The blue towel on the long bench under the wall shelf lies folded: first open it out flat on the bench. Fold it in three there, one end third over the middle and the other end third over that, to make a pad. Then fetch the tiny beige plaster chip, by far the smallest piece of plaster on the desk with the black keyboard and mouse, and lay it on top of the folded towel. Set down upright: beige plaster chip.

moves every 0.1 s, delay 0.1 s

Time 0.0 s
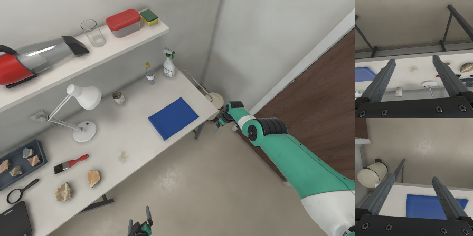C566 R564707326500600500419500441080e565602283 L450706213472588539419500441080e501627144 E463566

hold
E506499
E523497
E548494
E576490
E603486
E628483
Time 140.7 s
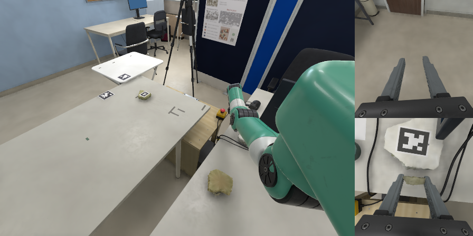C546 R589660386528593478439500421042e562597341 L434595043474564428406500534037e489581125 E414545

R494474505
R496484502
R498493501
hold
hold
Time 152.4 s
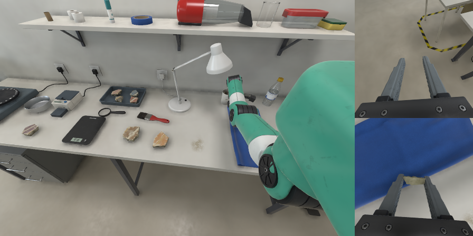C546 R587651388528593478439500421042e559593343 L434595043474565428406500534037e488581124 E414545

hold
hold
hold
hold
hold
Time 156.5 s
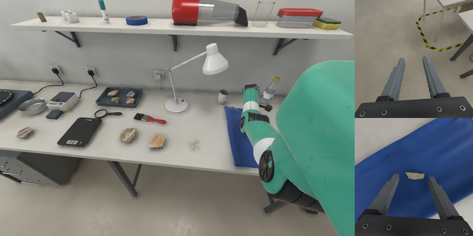C546 R606657380527593477433501425062e571599338 L434595043474564428406500534037e489581125 E414545

R498466517
R498473514
R499485508
hold
R500499500
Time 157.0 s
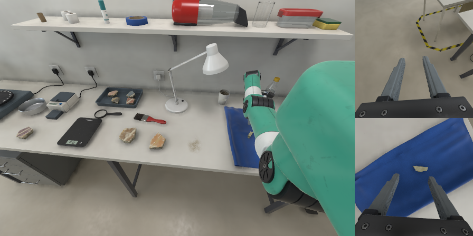C546 R605645386527593476433500425062e571585344 L434595043474565428406500534037e489581125 E414545

hold
hold
hold
hold
hold
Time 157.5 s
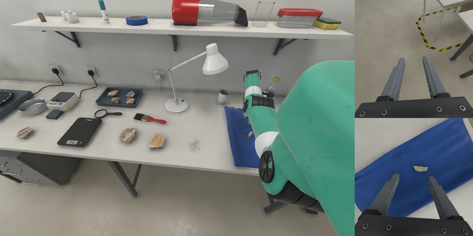C546 R605645386527593476433500425062e571584344 L434595043474564428406500534037e489581125 E414545

hold
hold
hold
hold
hold
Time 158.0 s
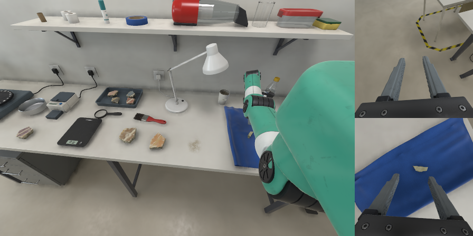C546 R605645386527593476433500425062e571584344 L434595043474564428406500534037e489581125 E414545

done
